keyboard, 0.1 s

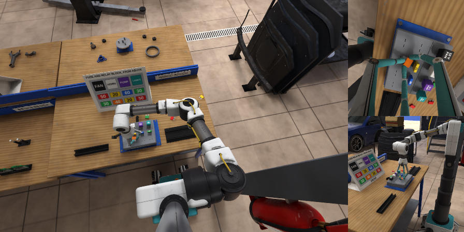R -275 1069 305, 0 100 0, 3 0 100, 19, tips 0 -10 195, 19 6 198, -18 3 198. Base. Camera 1136, 0 91 41, 100 0 0

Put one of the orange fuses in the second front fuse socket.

> w1 x15
